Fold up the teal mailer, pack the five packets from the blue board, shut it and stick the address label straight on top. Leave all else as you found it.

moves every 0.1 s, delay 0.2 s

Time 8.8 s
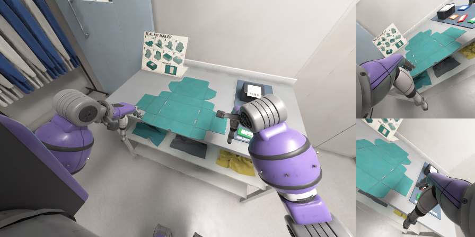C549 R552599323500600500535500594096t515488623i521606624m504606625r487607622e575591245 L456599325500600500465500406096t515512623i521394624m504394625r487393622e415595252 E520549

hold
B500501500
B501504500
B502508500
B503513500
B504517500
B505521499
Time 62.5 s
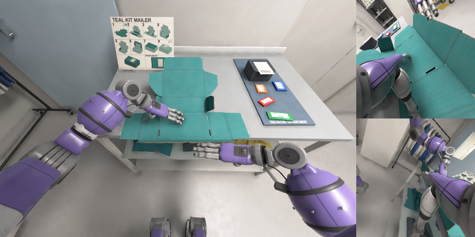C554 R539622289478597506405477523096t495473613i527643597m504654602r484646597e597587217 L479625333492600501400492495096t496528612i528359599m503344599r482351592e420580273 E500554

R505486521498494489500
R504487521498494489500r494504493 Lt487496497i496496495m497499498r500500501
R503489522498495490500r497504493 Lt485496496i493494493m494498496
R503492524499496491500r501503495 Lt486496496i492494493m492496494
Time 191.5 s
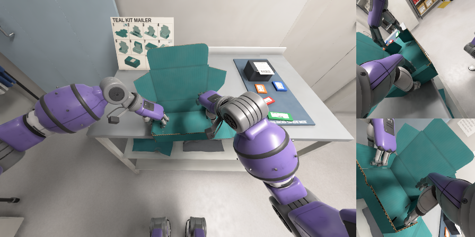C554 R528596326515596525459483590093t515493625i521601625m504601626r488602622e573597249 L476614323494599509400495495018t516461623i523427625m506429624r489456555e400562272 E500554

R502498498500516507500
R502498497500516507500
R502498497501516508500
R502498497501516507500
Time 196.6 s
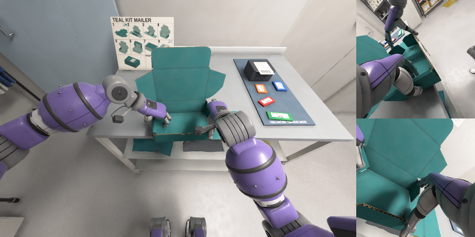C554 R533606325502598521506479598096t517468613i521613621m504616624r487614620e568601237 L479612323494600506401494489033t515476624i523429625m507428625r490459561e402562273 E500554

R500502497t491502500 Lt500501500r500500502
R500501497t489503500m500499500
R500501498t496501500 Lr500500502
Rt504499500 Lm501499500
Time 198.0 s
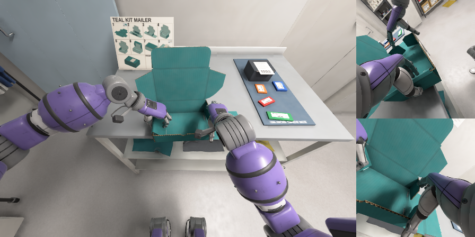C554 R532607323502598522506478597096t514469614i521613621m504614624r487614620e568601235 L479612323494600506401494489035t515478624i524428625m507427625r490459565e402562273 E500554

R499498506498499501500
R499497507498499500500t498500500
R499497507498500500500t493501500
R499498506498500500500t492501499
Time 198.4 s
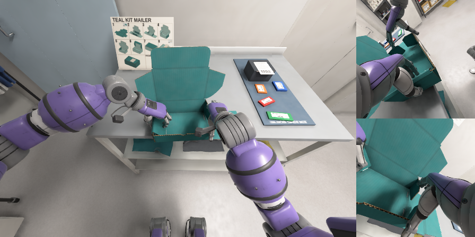C554 R532607325501598520505480598096t514469614i521613621m504614624r487614620e568601238 L479612323494600506401494489035t515478624i524428625m507427625r490459565e402562273 E500554

R499499506498500500500t492502499
R500501504497500500500
R500504501497500500500t503500501
R500505500497500500500t508499501
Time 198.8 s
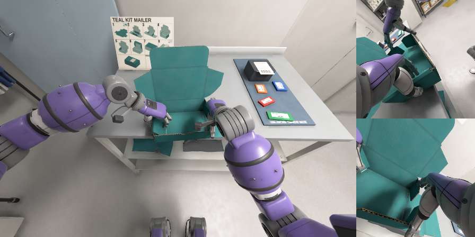C554 R532606327501599517505483598096t505470613i521613621m504614624r487614620e566601242 L479612323494600506401494489036t515478624i524428625m507427625r490459565e402562273 E500554

R500505499497500500500t506500501
R500504499498500500500t498502501
R500503498498500500500t499503502e503499501
R500503498t499504502
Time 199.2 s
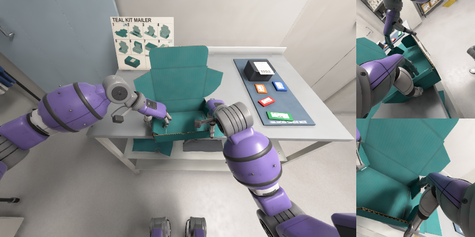C554 R532608327501599512505488599096t510471614i521613621m504614624r487614620e566601242 L479612323494600506401494489036t515478624i524428625m507427625r490459565e402562273 E500554

R500503499499500500500t496505502
R500502499t495505501
Rt496505502
Rt497504501 Lt499500500
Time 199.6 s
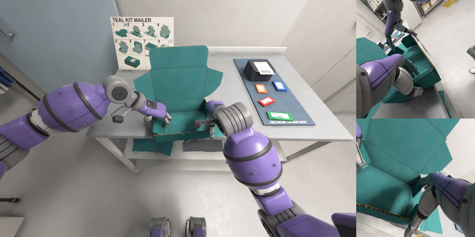C554 R532609326501600510505490599096t506475616i521613621m504614624r487614620e567600242 L479612323494600506401494489036t515478624i524428625m507427625r490459565e402562273 E500554

Rt498503501
Rt498500499
R500502500t499497498
R500504501t500495497
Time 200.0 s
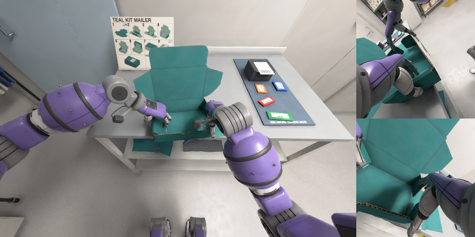C554 R532609326501600510505490599096t502479617i521613621m504614624r487614620e567600242 L479612323494600506401494489036t515478624i524428625m507427625r490459565e402562273 E500554

R500504501t509494499
R500504501t513494499
Rt517495499 Lt500499500
Rt518496498m500501500
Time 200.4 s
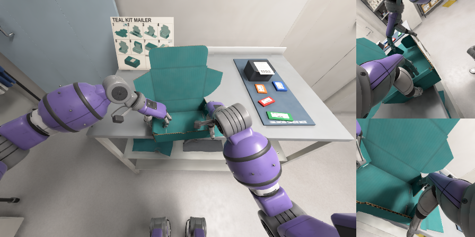C554 R532611326501600510505490599096t512471615i522613621m504614624r487614620e567600242 L479612323494600506401494489036t515478624i524428625m507427625r490459565e402562273 E500554

Rt512498498m501501500
Rt499499500i501500500
Rt493499500i500492504m501492502r501493502
Rt496502502m500485502r501492502
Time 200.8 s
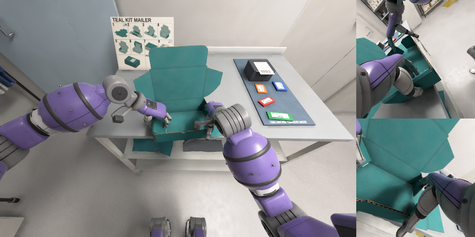C554 R532611326501600510505490599096t524469614i522613621m504615624r487614620e567600242 L479612323494600506401494489036t515478624i524428625m507427625r490459565e402562273 E500554

Rt498511506i499493503m500486502
Rt500525510i499498501m500493500
Rt501537511m500499499r500499500
Rt502539507i499499500m500503498
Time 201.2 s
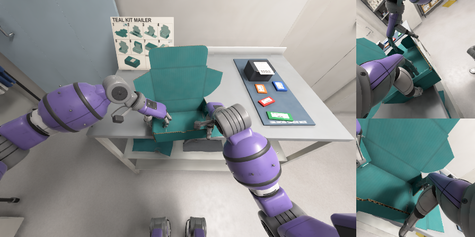C554 R532611326501600510505490599096t519479620i522605624m504601626r488606622e567600242 L479612323494600506401494489036t515478624i524428625m507427625r490459565e402562273 E500554

Rt503535503i498498500m500507498
Rt501520501m500507499
Rt498486499i500501500m500502500 Lt500499500
R500500500t494461493i501499501m500498501
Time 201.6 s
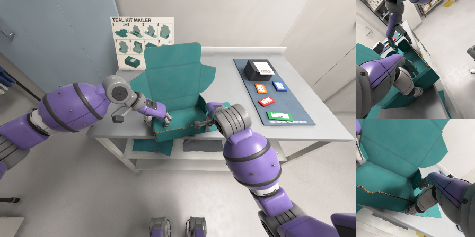C554 R532611326501600510505490599070t521521627i520603625m504608624r488606621e567600242 L479612323494600506401494489036t515479624i524428625m507427625r490459565e402562273 E500554

Rt495458490i501500500
Rt499482496i501500500m500498501
Rt502501501 Li499500500
Rt502509504
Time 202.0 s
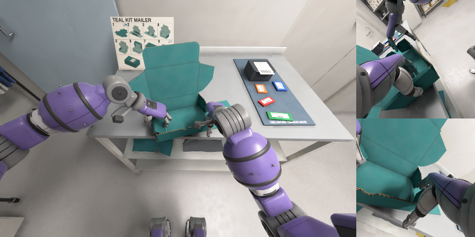C554 R532611326501599510505490599096t516481620i521601626m504606625r488606621e567600242 L479612323494600506401494489037t515479624i524428625m507427625r490459565e402562273 E500554

Ri500503499
R500498500 Li500501500
R500490500
R500480500
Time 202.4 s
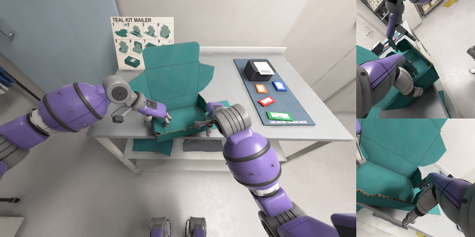C554 R532610326501600510505490599096t518490624i521603625m504605625r488606621e567600242 L479612323494600506401494489037t515479624i523427625m507427625r490459565e402562273 E500554

R500475500
R500474500
R500475500
R501476501499500501500 L500500500500499500500
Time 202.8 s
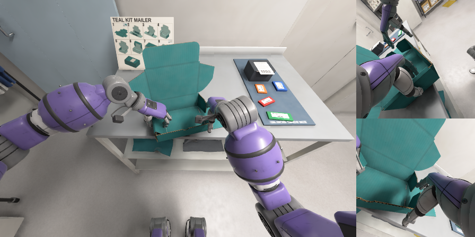C554 R532599326501599510505490599096t518490624i521603625m504605625r488606622e566599247 L479612323494600506401494489037t515479624i523427625m507427625r490459565e402562273 E500554

R509482507498498507500 L500500502500496500500
R519488513496496513500 L500500503500492500500
R524492516495495515500 L500500503500490500500
R524493516496495515500 L500500504500490500500
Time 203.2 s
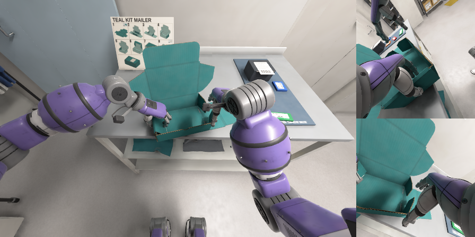C554 R536593329491599507503494600096t518490624i521603625m504605625r488606622e566597253 L479612324493600506402494483037t515479625i523427625m507427625r490459565e401563273 E500554

R524492516497495516500 L499500504500490500500
R523493515497496515500 L500500503500491500500
R515495510498498510500 L500500502501494500500
hold
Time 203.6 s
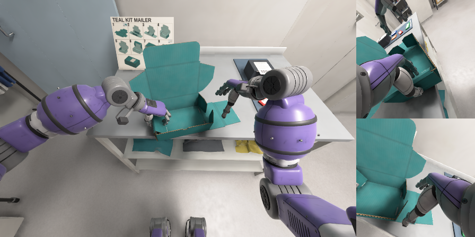C554 R545590335469595500497499600096t518490624i521603625m504605625r488606622e570595257 L479612325493600504405494469037t515479625i523427625m507427625r490459565e401563272 E500554

R500499500500500500500
hold
hold
Rt500497499i500506498m500502499
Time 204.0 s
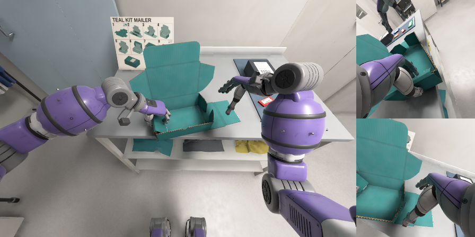C554 R546589336466594499496500600096t518490624i521603625m504605625r488606622e570594258 L479612325493600505406495467037t515479625i523427625m507427625r490459565e401563272 E500554

Rt499488495i500515493m500509496r500505498
Rt496481490i500521487m500516491r500510495
Rt498478485i500520485m500517489r500519488
Rt496485488i500514489m500516488r500519486
Rt499491491i500507492m500511491
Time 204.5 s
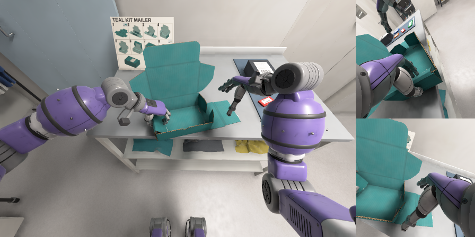C554 R546589336466594499496500600096t516476617i521620617m504617619r487613618e570594258 L479612325493600505406495467037t515479625i523427625m507427625r490459565e401563272 E500554

Ri500503497r500507494
hold
Ri503497504m500495507r497496506
Ri505508494m501496506r496501501
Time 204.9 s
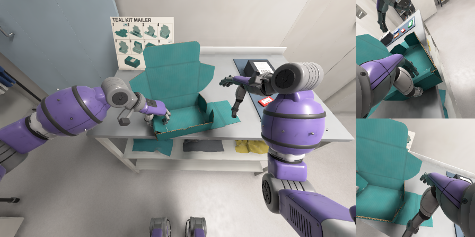C554 R546589336466594499496500600096t514464606i521630607m504630608r487630605e570594258 L479612325493600505406495467037t515479625i523427625m507427625r490459565e401563272 E500554

Ri505509493m501498505r497503499
Ri503511491m500504500r498507496
Ri501506495m500505499
Ri500504496m500506499r499504498
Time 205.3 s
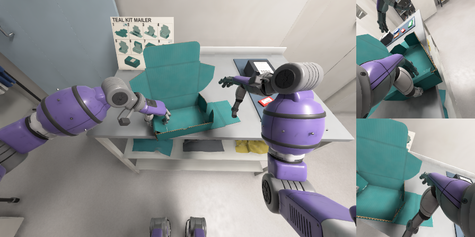C554 R546589336466594499496500600096t515463606i526639601m505629614r484633606e570594258 L479612325493600505406495467037t515479625i523427625m507427625r490459565e401563272 E500554

Ri500503497m500505499r500505497
Rm500505499r500505497
Rm500505498r500505497
Rm500505498r500505496
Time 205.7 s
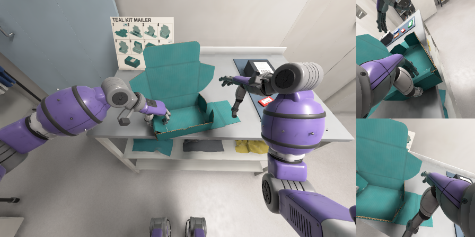C554 R546589336466594499496500600096t515463606i527643597m504635613r483639603e570594258 L479612325493600505406495467037t515479625i523427625m507427625r490459565e401563272 E500554

Rm500505497r500504496
Rm500505497
Rm500505497
R500501501500500501500m500504498
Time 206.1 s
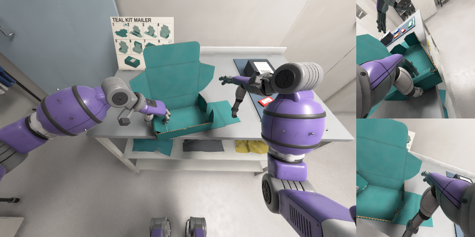C554 R546589336466594499496500600096t515463606i527644596m504641610r483645598e570594258 L479612325493600505406495467037t515479625i523427625m507427625r490459565e401563272 E500554

R501504502499499507500m500504498
R501508504498498514500m500504498
R501510504498497517500m500504497
R500511505498497518500m500505496
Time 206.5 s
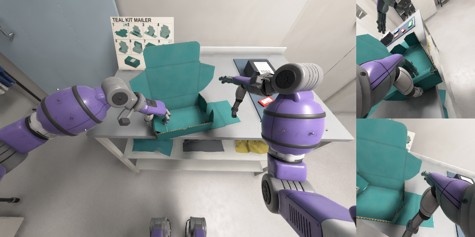C554 R546591337457590497494501600096t515463606i527644596m504648606r483645597e569595257 L479612325493600505406495467037t515479625i523427625m507427625r490459565e401563272 E500554

R500510505498498518500
R500510504498498518500m500502498e501502495
R501511504499497517500e507501495
R501511505499497517500e504500497
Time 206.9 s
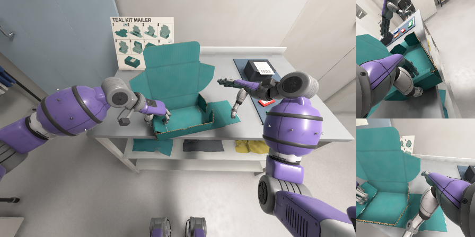C554 R545594338437578493490502600096t515463606i527644596m504653602r483645597e568596256 L479612325493600505406495467037t515479625i523427625m507426625r490459565e401563272 E500554

R501511505498498518500
R500511505498498518500
R499511505498498518500
R498511504498497517500e499499505
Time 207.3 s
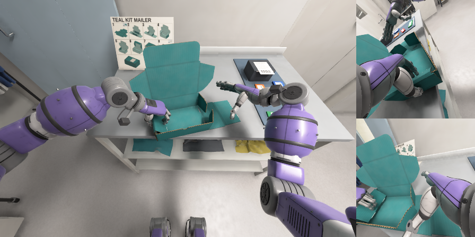C554 R544598340420558488486501599096t515463606i527644596m504653602r483645597e568596256 L479612325493600505406495467037t515479625i523427625m507427625r490459565e401563272 E500554

R496512503498498514500e503499502
R493514502498498511500e501500500
R487515500499499507500e499502496
R482517497e498504491
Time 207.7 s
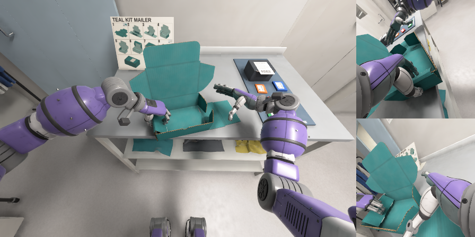C554 R542602341409537483481500598096t515463606i527644596m504653602r483645597e568595257 L479612325493600505406495467037t515479625i523427625m507427625r490459565e401563272 E500554

R480518496e495505489
R481517496e495505491
R488511497e498503494
hold
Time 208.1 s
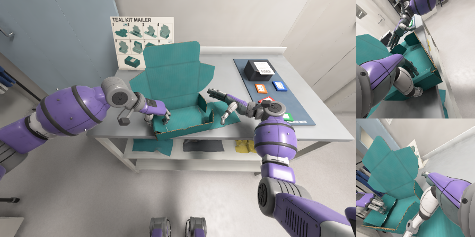C554 R535609340408534482481500598096t515463606i527644596m504653602r483645597e566597254 L479612325493600505406495467037t515479625i523427625m507427625r490459565e401563272 E500554

R500500500
hold
R499500500 Lt500497499i500501500m500502500
R496501500500500501500 L499500500t500489498i500505499m499505499r500500499
R493503500500500503500e500500499 L499500501t501480495i499510498m499510497r500500497
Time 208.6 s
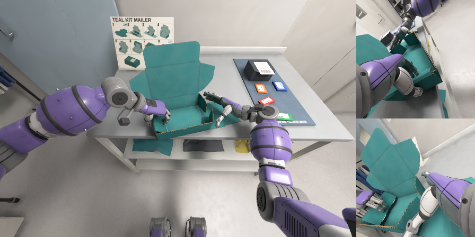C554 R533611340408534482481500598096t515463606i527644596m504653602r483645597e566597253 L479612325493600505406495467037t515479624i523427625m507427625r490459565e401563272 E500554

R492504500499500504500e502500498 L499500502t502474493i499512497m499512496
R492504499499500504500e502500498 L499500502t502481494i499509498m500510497r500500497
R491504499499500504500e500501498 L498500501t501485496m500509498r500500497
R491504499499500504500e499501499 L498500501500501500500t501490498i500505500m500506499
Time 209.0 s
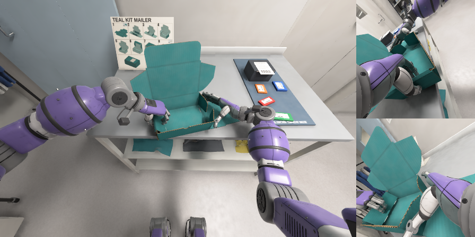C554 R530612340406530482481500598096t515463606i527644596m504653602r483645597e567598252 L479612326493600505406495467025t515471623i523432624m506430624r490459562e401563272 E500554

R494503500e499501499 Lt500493499i500503500m500504500r500499497
Lt500495499i500501500m500502500r500499497
Lt500496499i500499500m501500500
Lt500497499m500499500r500499499
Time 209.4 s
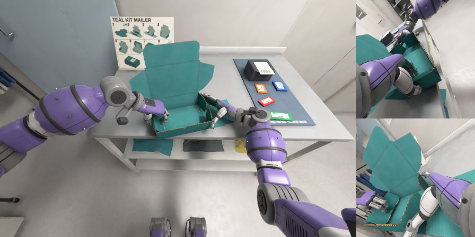C554 R528613340405526481480500598096t515463606i527644596m504653602r483645597e567597252 L478612326493600505405495468026t514474624i523433625m506432625r490459558e400563271 E500554

Lt500498499i500498500m500499500r500500501
Lt500499499m500499500r500500503
Lt501499500r500501504
Lt501498500
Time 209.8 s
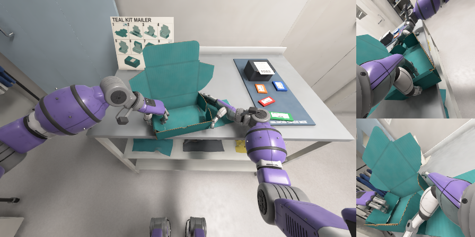C554 R528613340405526481481500598096t515463606i527644596m504653602r483645597e567597252 L478612326493600505405495468030t514476624i523431625m506431625r490458558e401563271 E500554

Lt501493499i500502500m500501500
Lt501490499i500503500m499502500r500500498
hold
R499500501500499500500 Lt501493499r500499497
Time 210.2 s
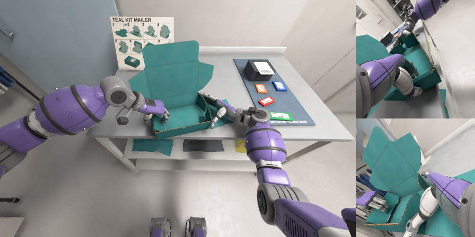C554 R528613340405526481481500598096t515463606i527644596m504653602r483645597e567598252 L478612326493600505405495468031t514476624i523431625m507430625r490459561e401563271 E500554

R499500503 Lt501495499i500501500m500501500
R500500505501498500500 Lt501497499r500499500
R500500504 Lt501498499i500499500m501500500r500501502
R500500503500499500500 Lt501498500r500501503
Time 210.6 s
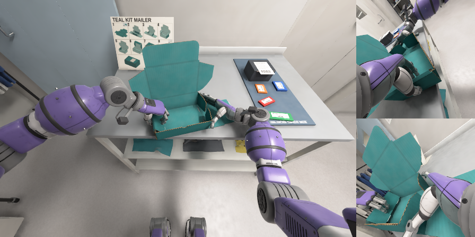C554 R528613340406526480479501598096t515463606i527644596m504653602r483645597e567597254 L478612326493600505405495468029t514475624i524431625m506431625r490458558e401563271 E500554

R500500501 Lt501498500m500499500r500501503
Lt501499500r500501503
hold
Rm500492507 Lr500500502
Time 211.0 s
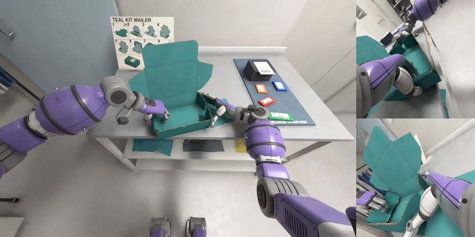C554 R528613341406526478477500597096t515463606i527644596m504653602r483645597e567596256 L478612326493600505405495468031t514476624i524430625m506430625r490459561e401563272 E500554

Rm500485513
Rm499485513 Lt500497500i500501500m500501500
Rm499484511
Rm499484510 Lt500495499r500500499
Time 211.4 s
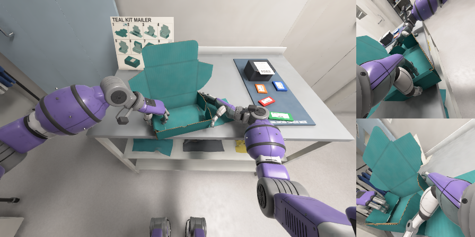C554 R528613341406526479478500597096t515463606i527644596m504643611r483645597e567596256 L478612326493600505405495468032t515477624i524430625m506430625r490459563e401563271 E500554

Rm500483510 Lt500495499
Rm500483509 Lt500496499
Rm500483508
Rm501483508 Lt500493499i500501500
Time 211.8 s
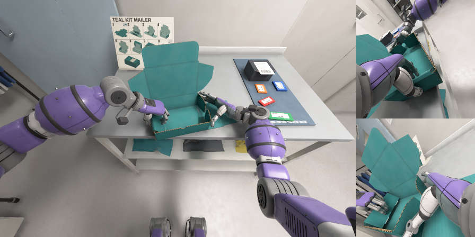C554 R528612342406526480479500598096t515463606i527644596m503633618r483645597e567596255 L478612326493600505405495468034t515479625i524431625m506430625r490459563e400563271 E500554

Rm501482507 Lt500489499i500502500r500500499
Rm502482507 Lt500485497i500503499m500502499r500500497
Rm502484505 Lt500485497
Rm501495500 Lt501492499m500504499r500500497
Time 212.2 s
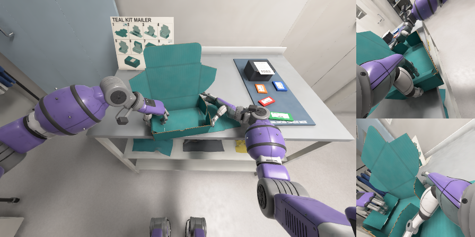C554 R528613341406526479478500598096t515463606i527644596m504614626r483645597e567596255 L478612326493600505405495468029t514475624i524433625m506429625r490459561e401563271 E500554

Rm500503496 Lt501497499i500501500m500504499r500499498
R502499500m500509494 Lt501498500m500503499r500499499
R509497502m499513494 Lt501498500i500499501r500500501
R517495504m499506499 Lt501498500m500502500r500500503
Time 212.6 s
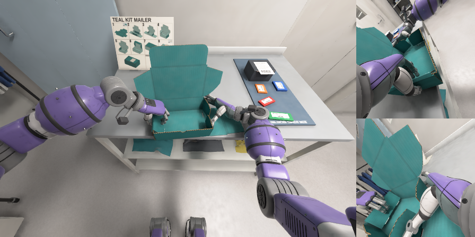C554 R528612341406526478478500597096t515463606i527644596m505616623r483645597e567596256 L478612326493600505405495468029t514475624i524433625m507429625r490458558e401563271 E500554

R522494505m499501501 Lt501498500r500501503
R522494504501500500500m500497502 Lt501499500r500501503
R517490496506501501500m500498502
R512485487511502503500 Lr500500502
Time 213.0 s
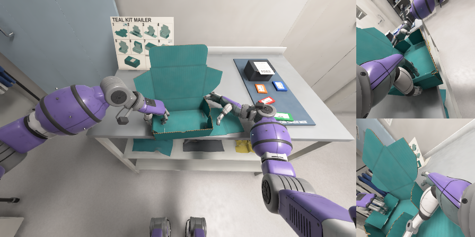C554 R536610343406526478478500597096t515463606i527644596m504621622r483645597e571594258 L478612326493600505405495468030t514476624i524432626m507429625r490459562e401563271 E500554

R507483479515503504500
R505481476517503504500
R504481475518503504500 Li500499500r500500501
R504481476518503505500i501499501 Lm499501500
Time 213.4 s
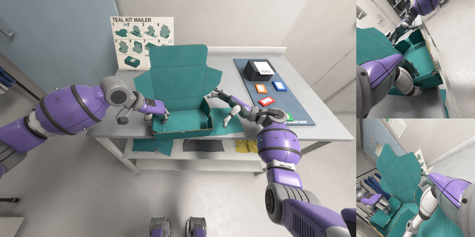C554 R540603336404526488482479596096t515463606i526644596m504620623r483645597e571598249 L478612326493600505405495468031t514477625i524432626m507429626r490459563e401563272 E500554

R503488484511502504500i502499501 Lr500500501
Ri503499502
hold
R499500501501499500500i503499501
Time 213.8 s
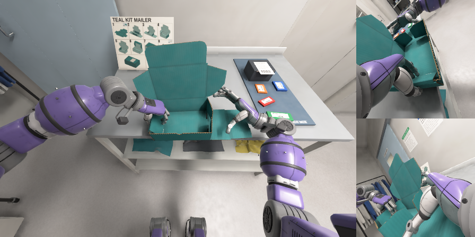C554 R541598329403523495487463592096t515463606i527644597m504620623r483645597e568600241 L478612326493600505405495468033t513478625i524431626m506428626r490459564e401563271 E500554

Ri502501498
Ri502505494
Ri500505494
Rt503501504i498501499m500503499r501493507
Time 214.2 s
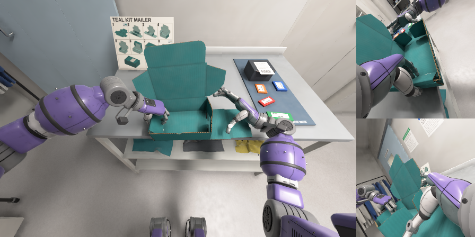C554 R541598329403523495486462592096t515463606i528643597m504620623r483645597e568600242 L478612326493600505405495468033t513478625i524431626m506428626r490459564e400563271 E500554

Rt506503506i496487514r502486513
Rt503504506m500503499r502486512
Rt500504505m500505498r502485511
Rm500507497r502488508
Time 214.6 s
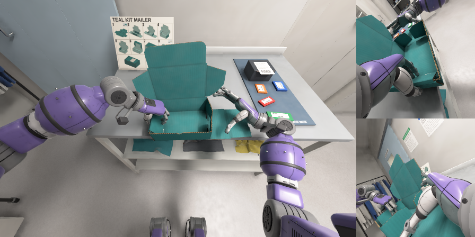C554 R541598329403523495486462592096t519466611i524639602m504621623r484633609e568600242 L478612326493600505405495468033t514478625i524431626m506429626r490459564e401563271 E500554

Rm500509495r501492505
Rm500511494
Rm500506497
Rm500497502
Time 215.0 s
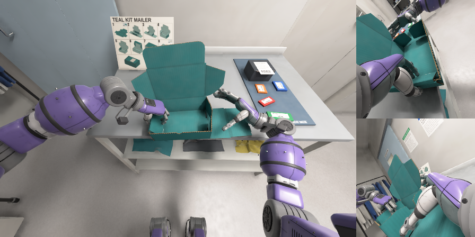C554 R541598329403523495486462592096t518475618i523636605m504630618r486621616e568600242 L478612326493600505405495468034t514478625i524431626m506429626r490459564e400563271 E500554

Rt499494496m500493504
hold
hold
hold
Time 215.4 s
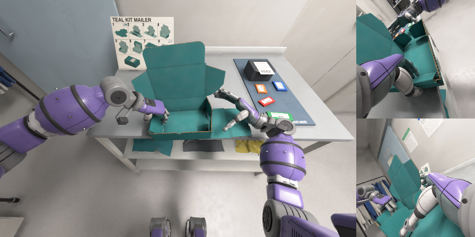C554 R541598329403523495487462592096t518470615i523636605m504625621r486621616e568600242 L478612326493600505405495468034t514478625i524431626m506429626r490459564e400563271 E500554

R500504499m500499500
R500508499
R501509500
R501509500
R502509500
